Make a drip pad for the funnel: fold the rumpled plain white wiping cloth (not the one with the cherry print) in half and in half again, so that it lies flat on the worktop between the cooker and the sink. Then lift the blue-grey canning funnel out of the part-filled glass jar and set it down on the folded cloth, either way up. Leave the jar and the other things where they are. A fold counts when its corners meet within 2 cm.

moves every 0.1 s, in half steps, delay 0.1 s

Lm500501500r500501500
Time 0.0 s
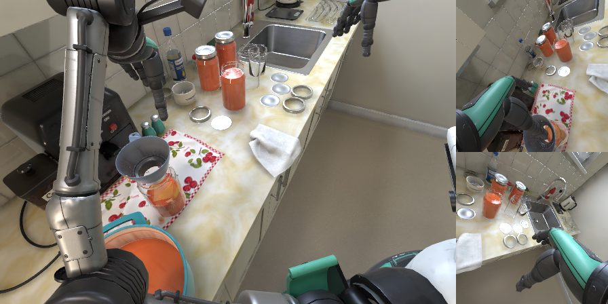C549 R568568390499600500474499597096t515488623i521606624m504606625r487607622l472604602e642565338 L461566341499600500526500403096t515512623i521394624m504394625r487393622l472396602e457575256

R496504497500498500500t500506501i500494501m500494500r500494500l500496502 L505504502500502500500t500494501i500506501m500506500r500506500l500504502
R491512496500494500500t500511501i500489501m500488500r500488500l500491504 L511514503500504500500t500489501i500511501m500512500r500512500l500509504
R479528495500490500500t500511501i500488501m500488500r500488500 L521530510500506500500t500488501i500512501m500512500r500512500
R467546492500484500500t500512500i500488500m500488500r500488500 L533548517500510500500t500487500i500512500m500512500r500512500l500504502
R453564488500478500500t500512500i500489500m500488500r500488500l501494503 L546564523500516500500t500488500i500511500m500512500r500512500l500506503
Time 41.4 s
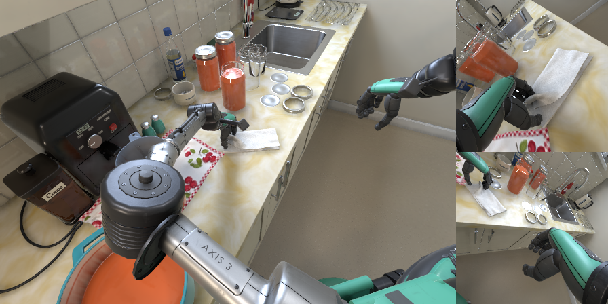C549 R583606360500600500461500592036t515521624i521572625m504572625r487573622l473575609e678566326 L490643381499600500462500407044t515483625i521423626m504423625r487423621l473421609e467567281

hold
L500492500
L500482500
L500464500i501501499
L500452500500498500500
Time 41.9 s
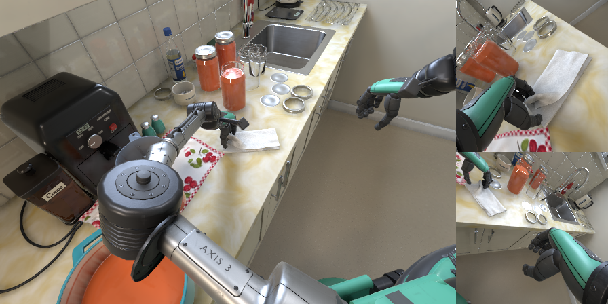C549 R583606360500600500461500592036t515521624i521572625m504572625r487573622l473575609e678566326 L490641381499600500462500408044t515483625i521423626m504423625r487423621l473421609e467566280

L500448500497490499500
L498456501495484498500i500499501
L497468504494474497500
L496478505492466497500i499500500
L496484505489462497500
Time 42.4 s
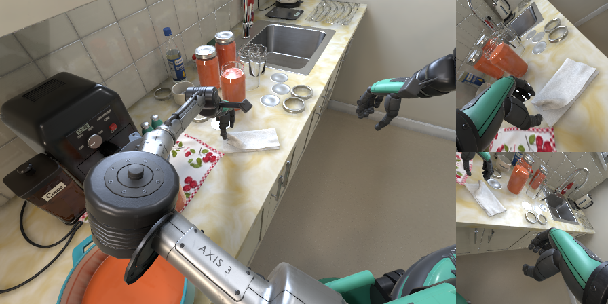C549 R583606360500600500461500592036t515521624i521572625m504572625r487573622l473575609e678566326 L489631381501600497475497403044t515483625i521423626m504423625r487423621l473421609e467561279

L497484504489462497500e509488509
L496484505489462497500e507498510
L496484505489462497500
L496484505490462498500
L496482505490462498500
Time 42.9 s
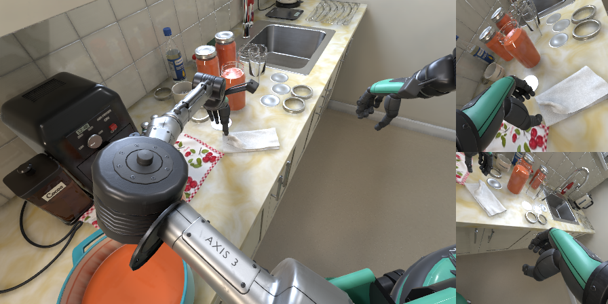C549 R583606360500600500461500592036t515521624i521572625m504572625r487573622l473575609e678566326 L488627382507599488509488401044t515483625i521424625m504423625r487423621l473421609e470557282

L496484502489462497500e513496516
L495484503489462497500
L495486503489462497500
L496486505489462497500
L496486505489462497500
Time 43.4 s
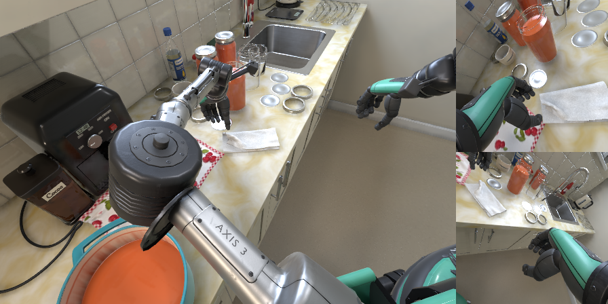C549 R583606360500600500461500592036t515521624i521572625m504572625r487573622l473575609e678566326 L487623383515597483540478411044t515483625i521424625m504423625r487423621l473421609e473555286

L495484503490462498500
L496484502490462498500
L495484503489462497500
L496484502489464497500
L496486502489466497500
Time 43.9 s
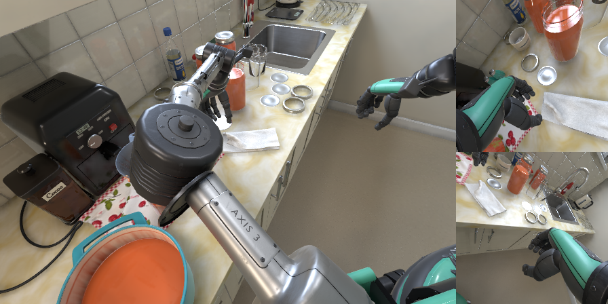C549 R583606360500600500461500592036t515521624i521572625m504572625r487573622l473575609e678566326 L486620384524595481567470432044t515483625i521424625m504423625r487423621l473421609e479553291

L496490502493474499500
L498494501495482498500
hold
hold
hold
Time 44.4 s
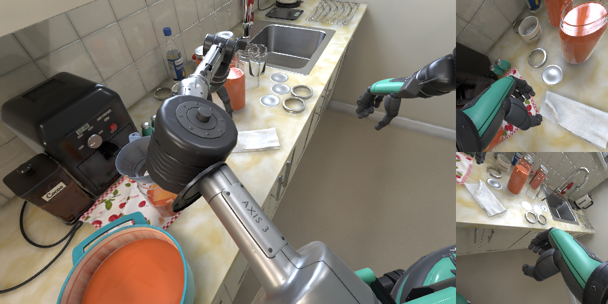C549 R583606360500600500461500592036t515521624i521572625m504572625r487573622l473575609e678566326 L486618384528594480577465446044t515483625i521424625m504423625r487423621l473421609e483554294

L500498500501506502500
L501498502504512503500e497492495
L503498501506520503500
L504498500508528503500
L505498502511534503500
L506498503511536503500
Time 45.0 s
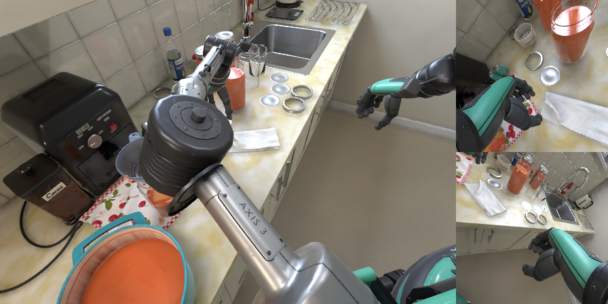C549 R583606360500600500461500592036t515521624i521572625m504572625r487573622l473575609e678565326 L486618384524595480570469435044t515483625i521424625m504423625r487423621l473421609e481553292

L506498503511536503500
L507498501511536503500
L507498501511538503500e483496480
L505498502511538503500
L505498502511536503500
